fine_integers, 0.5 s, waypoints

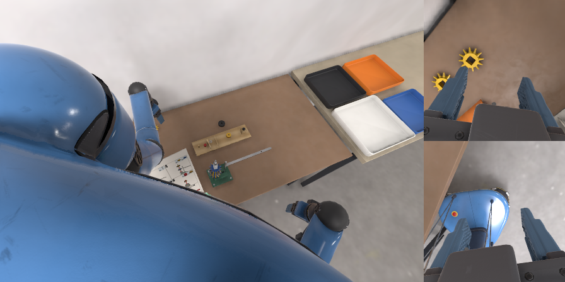R 314 -213 998, 13 1 -99, 5 -100 0, 70. L 411 576 921, 9 -1 -100, -5 -100 1, 70. Base. Camera 84 32 1746, 39 23 -89, 51 -86 0
31437,-21277,99788,-31306,-811,-2040,6956,41057,57565,92083,31260,-782,1475,6956,0,0,0

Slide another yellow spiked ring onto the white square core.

31446,-21261,99784,-31313,-810,-2036,6956,39569,62483,84458,31349,-788,1379,6956,-1,0,0
